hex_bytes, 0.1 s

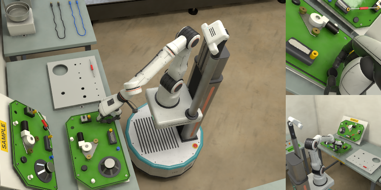R -52 1563 950, 0 100 0, -96 0 -29, 12, tips 24 42 155, 25 88 158, 9 64 89, -15 61 80, -32 59 73. Base. Camera 1601, 8 80 59, 100 -9 0

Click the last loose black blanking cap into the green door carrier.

7FD80381A800800800FFF800800800800800800800800800800800800800800800800800800
